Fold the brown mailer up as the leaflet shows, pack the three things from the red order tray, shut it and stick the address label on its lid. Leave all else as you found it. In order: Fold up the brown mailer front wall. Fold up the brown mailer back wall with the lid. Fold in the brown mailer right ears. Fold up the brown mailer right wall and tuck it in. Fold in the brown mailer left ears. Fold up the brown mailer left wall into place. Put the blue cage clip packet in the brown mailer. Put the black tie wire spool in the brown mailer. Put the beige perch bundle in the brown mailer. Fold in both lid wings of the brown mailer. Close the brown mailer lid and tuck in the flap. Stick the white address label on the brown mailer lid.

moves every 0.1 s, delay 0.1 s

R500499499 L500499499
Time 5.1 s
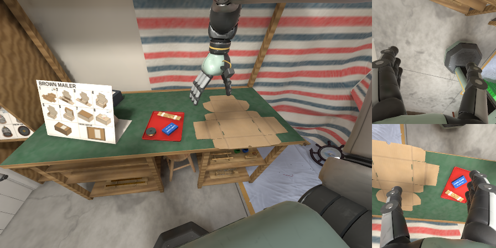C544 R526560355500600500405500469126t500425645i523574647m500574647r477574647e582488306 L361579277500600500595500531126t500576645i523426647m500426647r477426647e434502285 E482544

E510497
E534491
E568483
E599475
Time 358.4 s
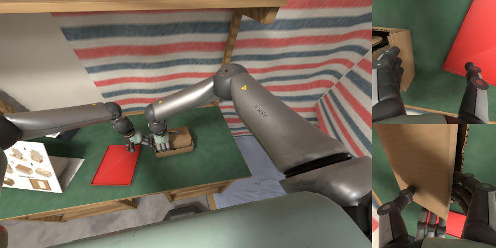C550 R468657349494597522522523405071t500454645i523543647m500543646r477543646e534546329 L434663342511599503403511479126t500573645i523428647m500428647r477428647e387555290 E490550

R501502500497500499500
R501502500
Rt500503500
Rt500503501
R502502499 Li500503502r500502500
R502503497
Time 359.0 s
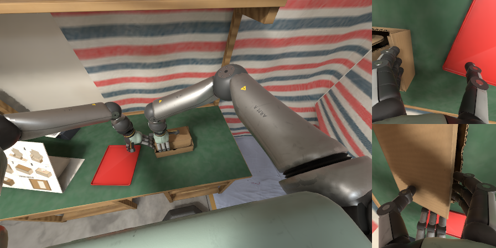C550 R468657348495598520522521405071t500455645i523543647m500543646r477543646e533546329 L434663342511599503403511479126t500573645i523428647m500428647r477428647e387555290 E490550

R503503495
R503503493498500500500r500498500
R503502492497500499500t500503500 Lr500501501
R503502491496500499500t500508500i500497500m500497500r500497500 Li500504501
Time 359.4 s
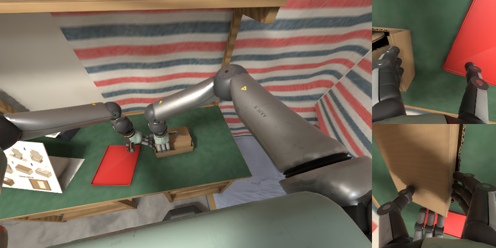C550 R468658347495598520522520405074t500451645i523543647m500543646r477543646e534547328 L434663342511599502403512479126t500573645i523428647m500428647r477428646e387555289 E490550

R503503491495500499500m500497500r500497500
R503503491496500499500t500510500i500498500
R503503491497500499500t500503500i500502500m500502500r500502500
R502504491497500499500t500502500 Li500504501
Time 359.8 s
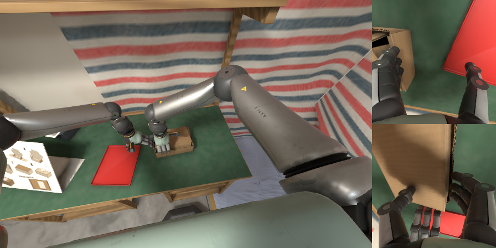C550 R469659344496599516522516404068t500455645i523541647m500540646r477540646e534547328 L434663342511599503403512479126t500573645i523428647m500428647r477428647e387555289 E490550

R502504491496500500500t500502500e498502499 Le507502506
R502504492496500500500
R502504493t500504500
R503504493498500499500
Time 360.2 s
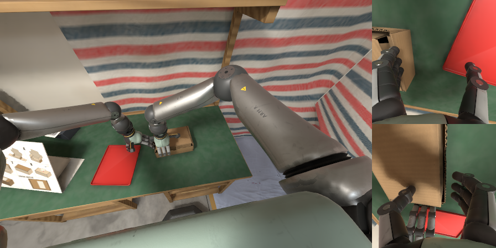C550 R469659341497599512522512403071t500454645i523543647m500542646r477542646e534547328 L434663342511599503403512479126t500573645i523428647m500428647r477428647e387555289 E490550

R503503493497500499500
R503502493 Lm500503501
R503502493498500500500t500504499
R502502495
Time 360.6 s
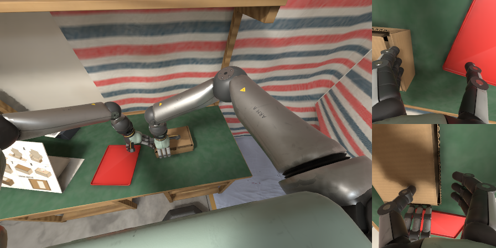C550 R470660339497599510522510403070t500454645i523543647m500542646r477542646e534548328 L434663342511599503403511479126t500573645i523428647m500428647r477428647e387555289 E490550

Li500505501
Rt500504500
hold
R501501498
R502502496
